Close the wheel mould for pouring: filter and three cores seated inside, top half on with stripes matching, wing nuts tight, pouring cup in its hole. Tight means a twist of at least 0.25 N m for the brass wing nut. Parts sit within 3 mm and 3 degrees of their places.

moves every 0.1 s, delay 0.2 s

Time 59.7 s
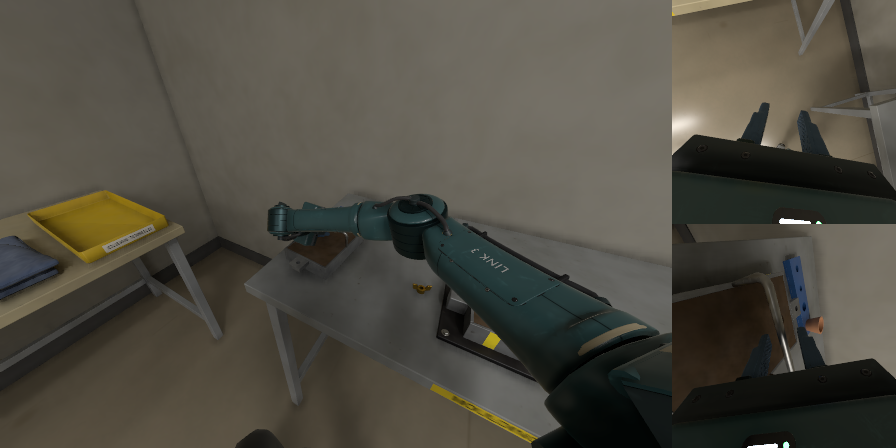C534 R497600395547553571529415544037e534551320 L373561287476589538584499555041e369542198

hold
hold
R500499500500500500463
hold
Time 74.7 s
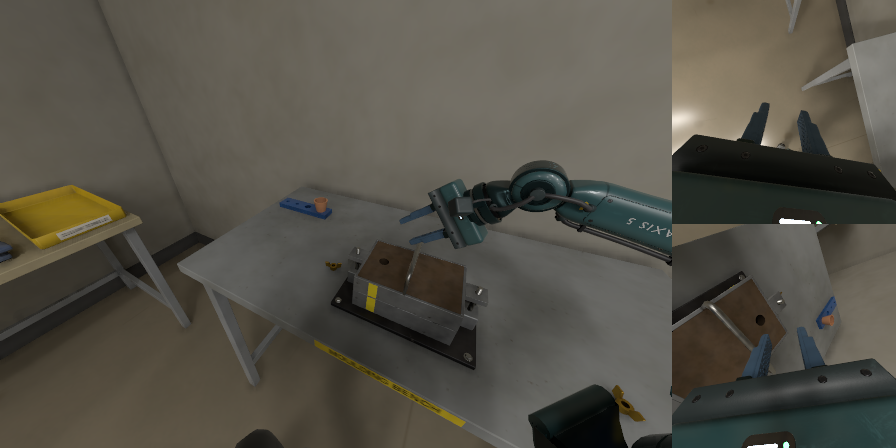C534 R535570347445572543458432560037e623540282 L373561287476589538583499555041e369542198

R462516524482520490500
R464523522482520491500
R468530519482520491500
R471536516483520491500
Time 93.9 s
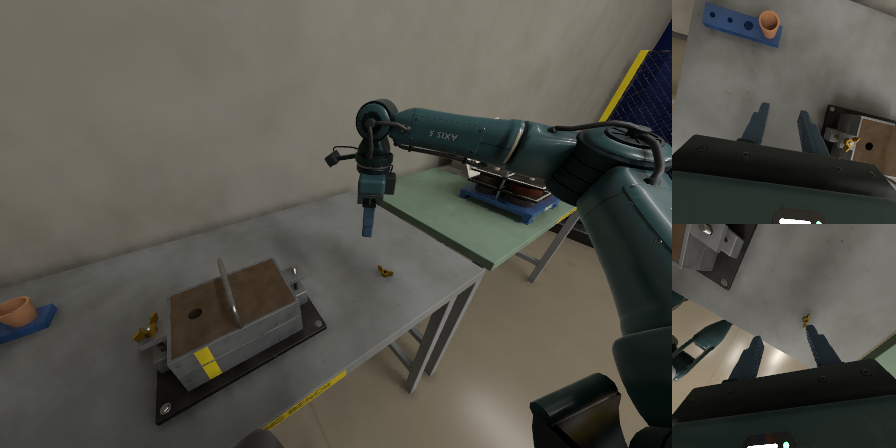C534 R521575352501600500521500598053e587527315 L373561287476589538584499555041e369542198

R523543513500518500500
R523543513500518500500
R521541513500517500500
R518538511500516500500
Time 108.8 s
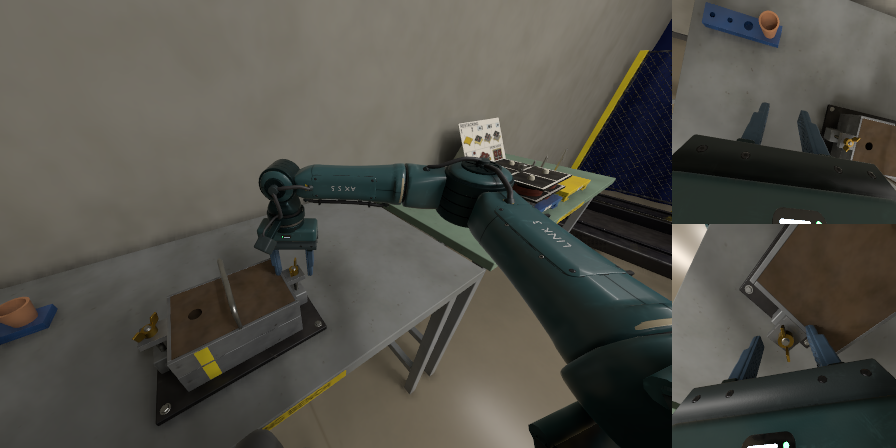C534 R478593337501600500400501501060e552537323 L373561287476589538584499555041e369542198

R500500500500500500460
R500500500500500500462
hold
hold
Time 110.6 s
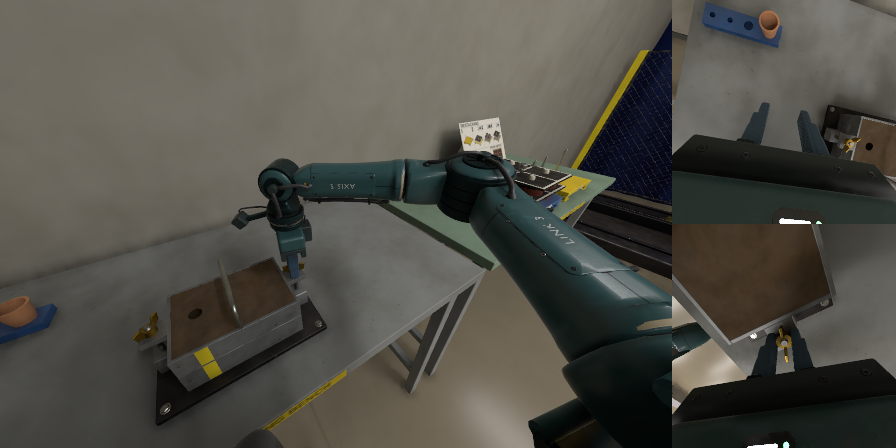C534 R477593338500600500494500600020e552534322 L373561287476589538584499555041e369542198

R503500499500551499500
R503500498500551499500
R502500498499551499500e500494499
R501500499499550500500
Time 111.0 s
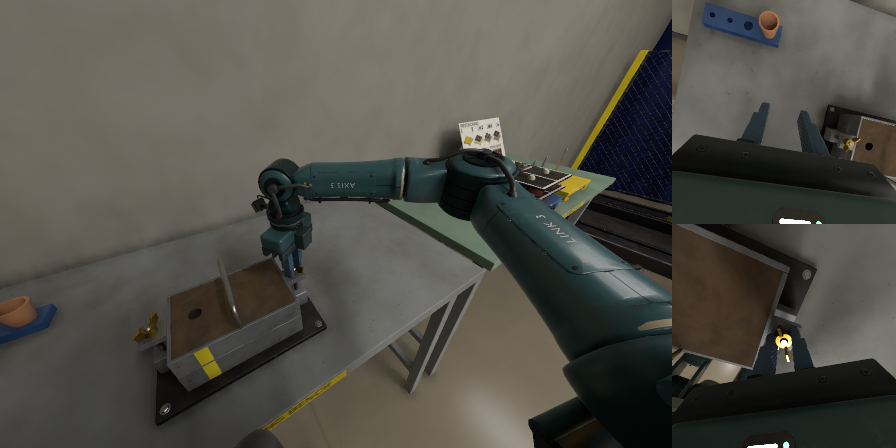C534 R478593338500600500556499583020e552533322 L373561287476589538584499555041e369542198

R500500501500544500500
R501500501500538500500
R501500501500530499500
R501500501500521499500
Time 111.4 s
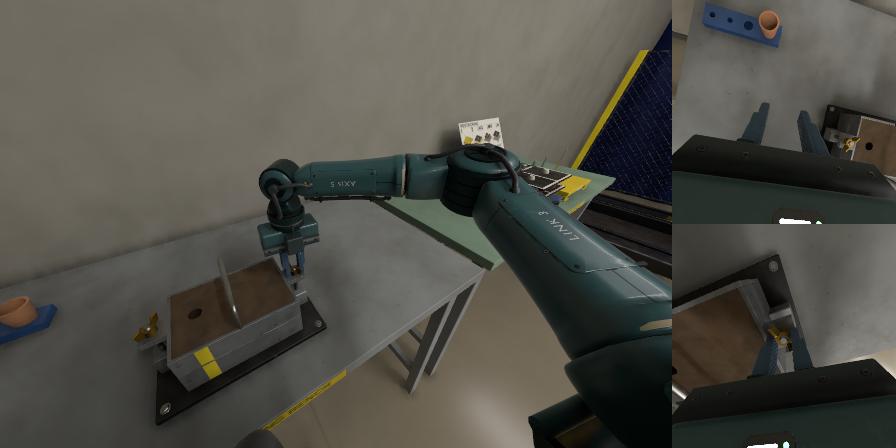C534 R478593337500600500594500533020e552532322 L373561287476589538584499555041e369542198

R501500500500512499500
hold
hold
R501500500500503499523
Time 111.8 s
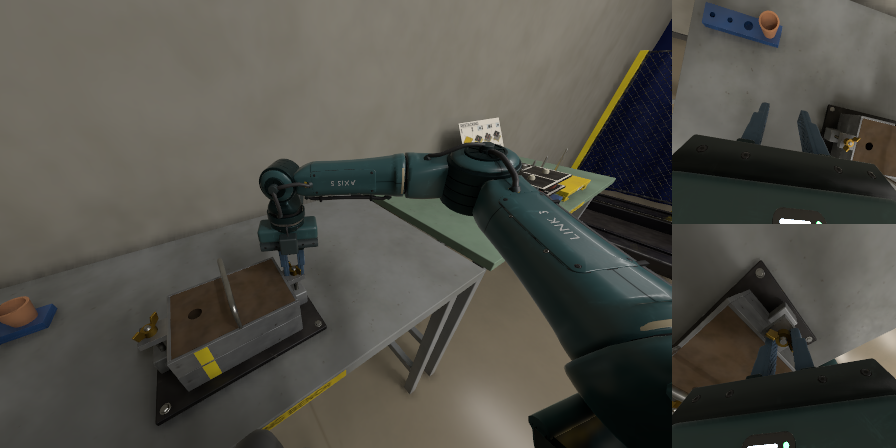C534 R478593338500600500599500516021e552531322 L373561287476589538584499555041e369542198

hold
hold
hold
hold
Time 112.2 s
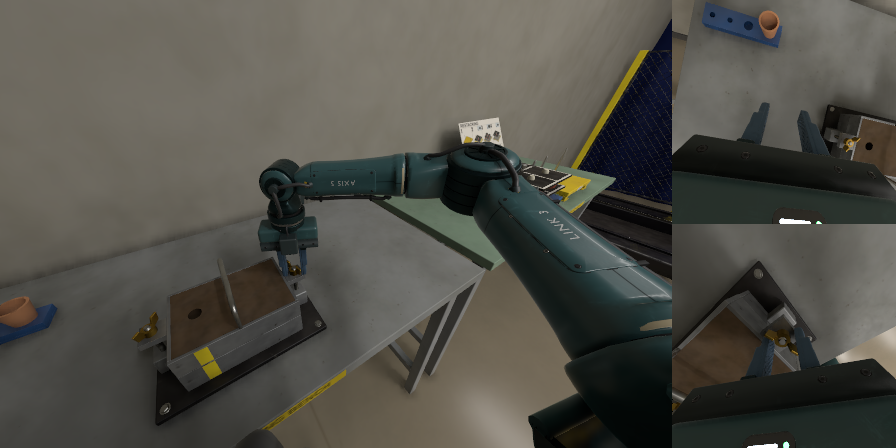C534 R478593338501600500599499514039e552531322 L373561287476589538584499555041e369542198

hold
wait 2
R501488500 L515506505496505499503
R503476500 L530513511492510498500
R514472501502500501500 L540517515490513497500
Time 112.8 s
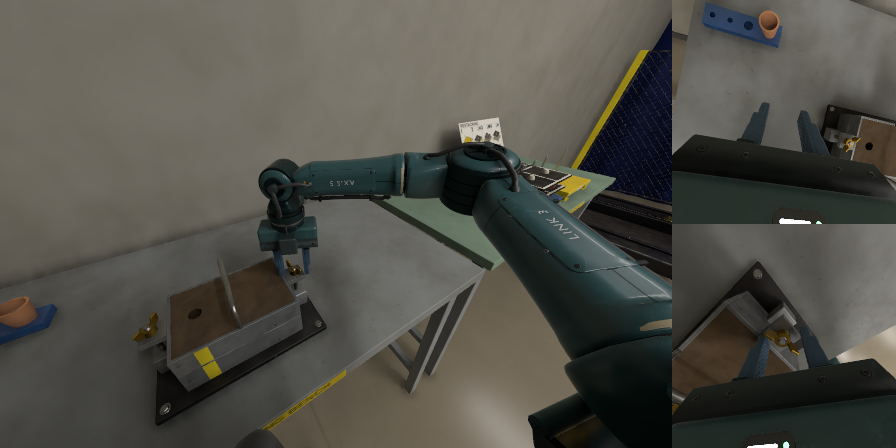C534 R478593338501600499599499513044e552530322 L374561287476589538584499555042e369542200

R526474502504501501500 L544519516489515496500
R535473503506501501500 L546519516488516496500
R539471503506502500500 L546519516488516496500
R542471503506502500500 L546519516488516496500
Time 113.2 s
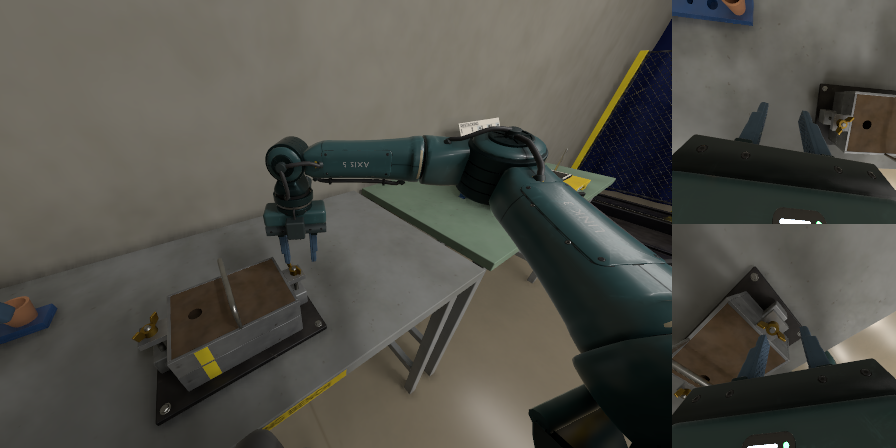C534 R488579338500600505599500512044e563524320 L394569294488596525594503533044e367543217

R542471504506502500500 L545519516488515496500e508502549
R544473504506502500500 L544517515488515496500e511502546
R545476504506502500500e541493482 L539516514490514497500
R547480503506502500500e540496480 L527517510493509498500
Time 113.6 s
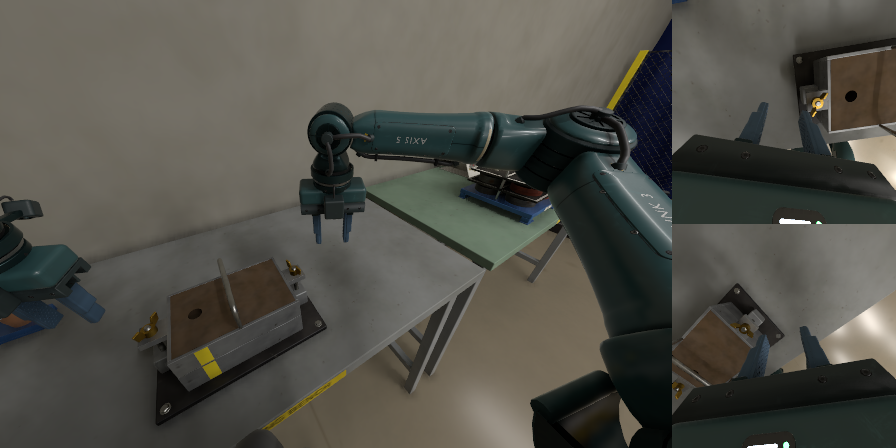C534 R506567340500599515600499509044e580519315 L414577301497600508599502510044e371544237

R548482503506502500500e541500478 L516517505496505499500
R549487503506502500500 L507510502
R550491504507501500500 L502503501500501499500
R551495504507501500500
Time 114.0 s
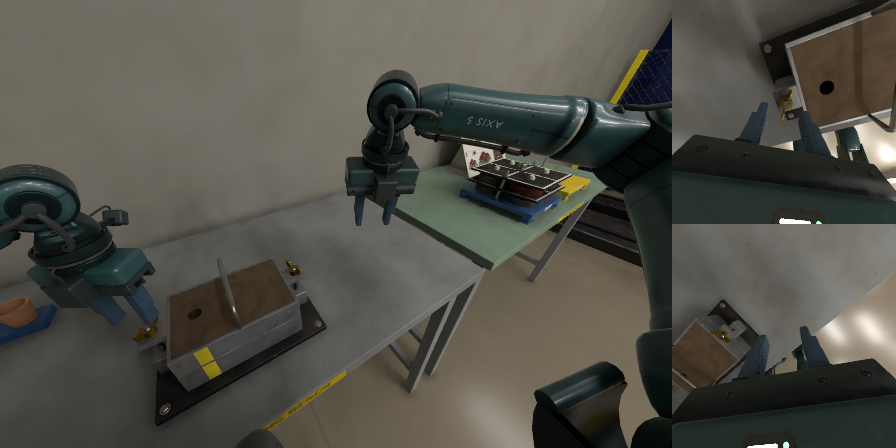C534 R525560341500597523600499506044e599520305 L422584304499600501600501500044e375546246

R551498504507502500500
R551501504507503500500
R551503504507503500500
R550505504507502500500
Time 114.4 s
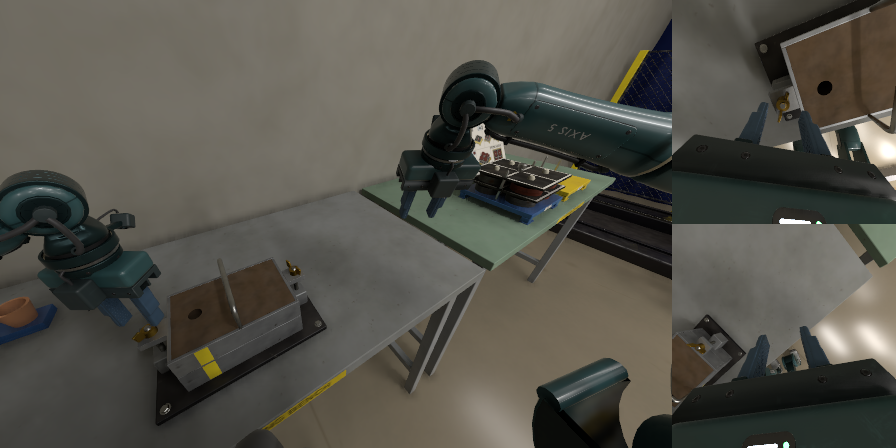C534 R547558343500594534600499504044e615528292 L422584304500600501600500500044e375547246

R547508504505501500500
R540509503504501500500
R531509502503501500500
R517506501502501500500
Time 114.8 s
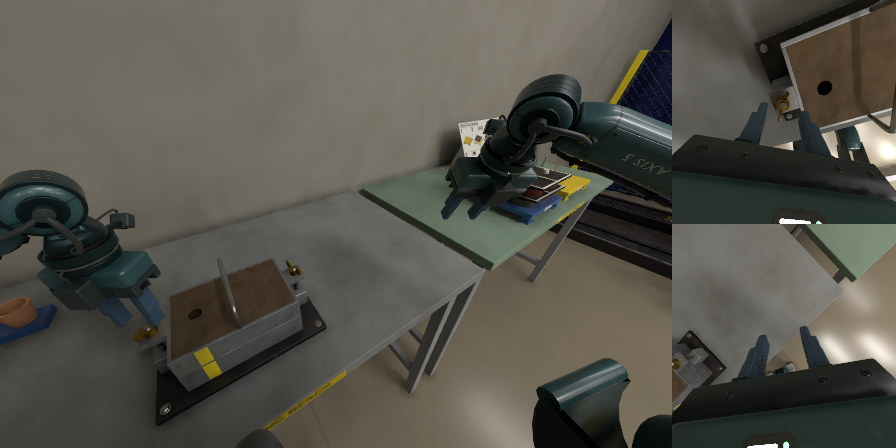C534 R568560345500591542600499501044e625538278 L422584304500600501600500500044e374547246

hold
R500500500
hold
L500501500
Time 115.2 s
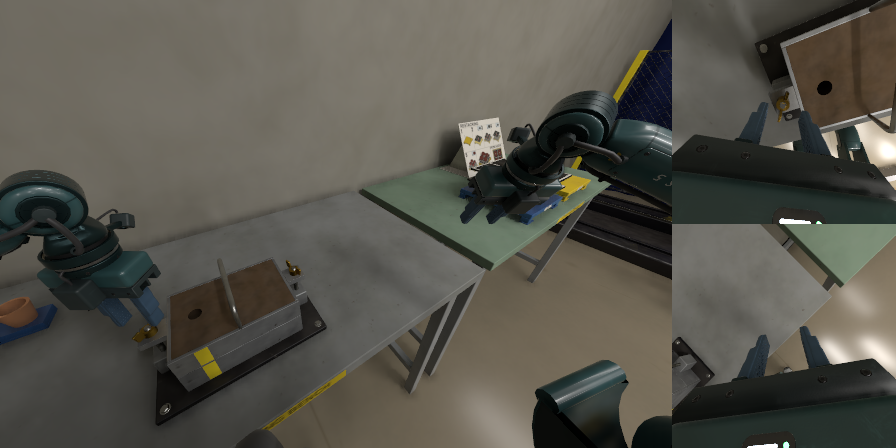C534 R575562345501590544600499500044e627540274 L422584304500600501600500500044e375547246

L500508500500504501500
L499516499500507501500
L500518499500505500500
L500515500
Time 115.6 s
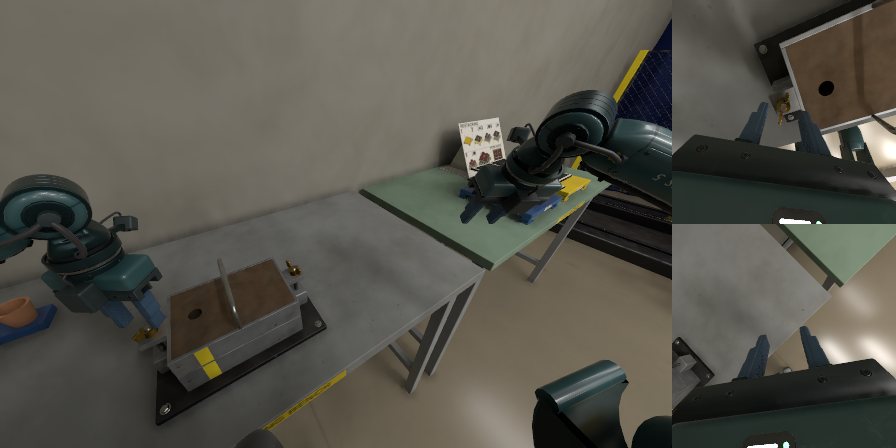C534 R574562345501590544600499500044e627540274 L422587304499600501600501494044e374548246

L500509500
hold
hold
L500500500
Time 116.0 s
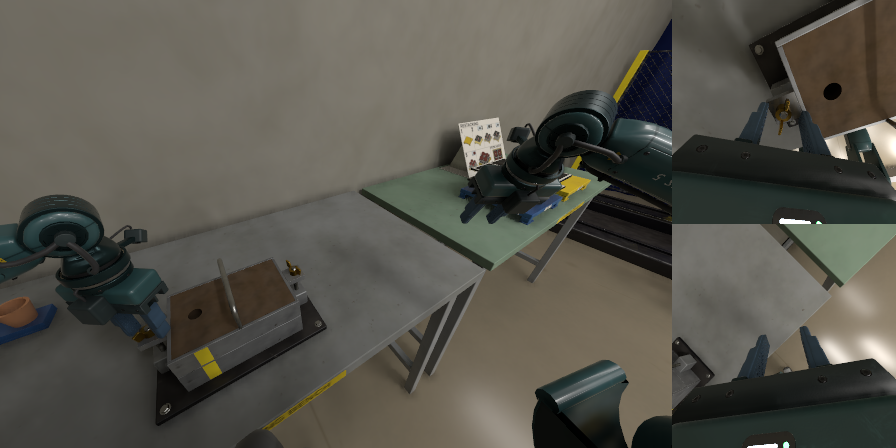C534 R574562345501590544600499500044e627540274 L422592304500600501600501493044e374550245

L500500500500500500466
hold
hold
hold
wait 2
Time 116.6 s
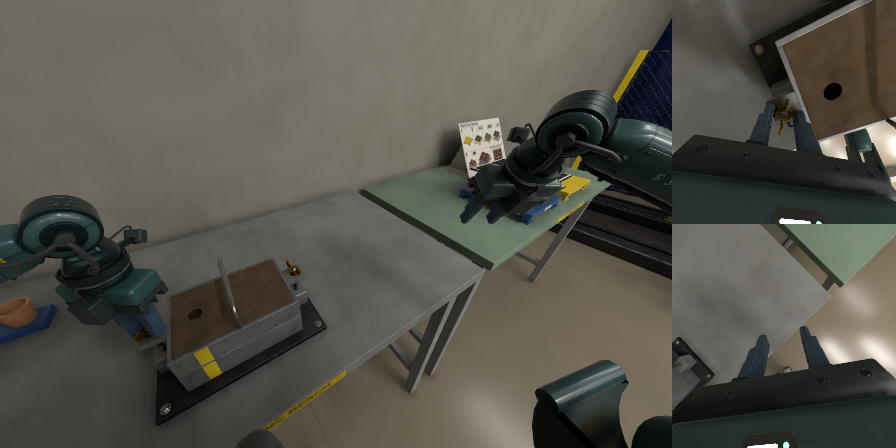C534 R574562345501590544600499500044e627540274 L422592304499600501600501493021e374550245

hold
hold
L501500500500519500500
L501500500500538500500
L501500500500545500500
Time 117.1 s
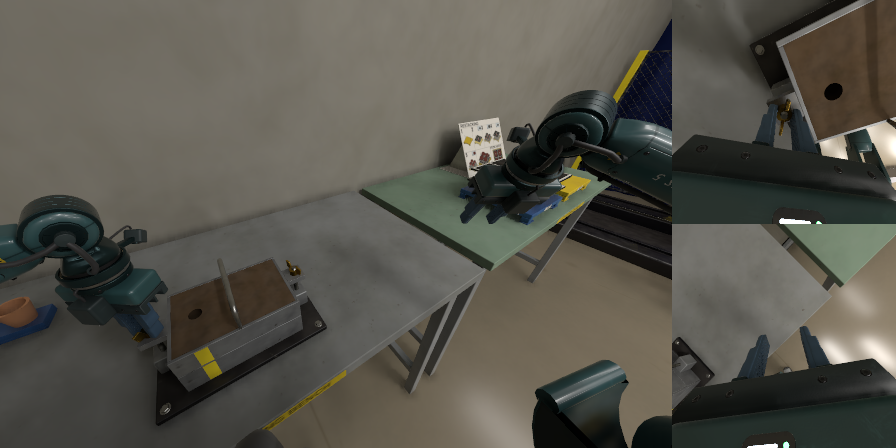C534 R574562345501590544600499500044e627540274 L422592304499600501599501483020e374550245

L501500500501545500500
L501500500501546500500
L501500500500546500500
L501500499500546500500
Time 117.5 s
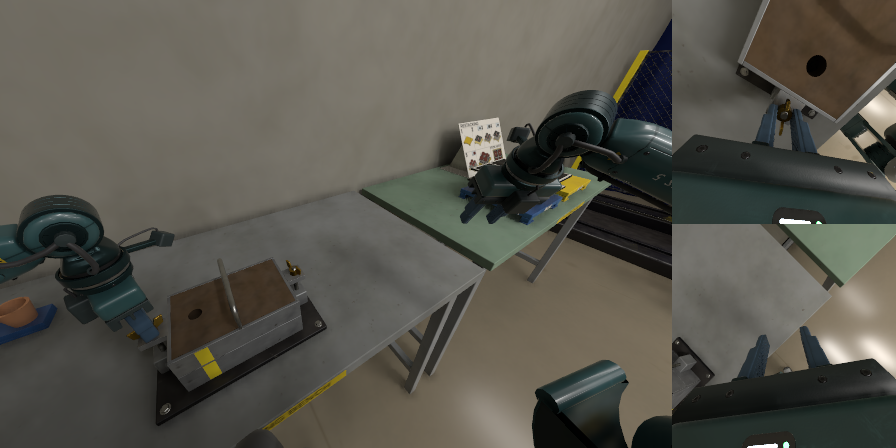C534 R574562345501590544600499500044e627540274 L422592304499600502561502421020e374550245

L501500499500545499500e500497500
L501500499500542499500
L501500499500538500500
L501500499500530500500
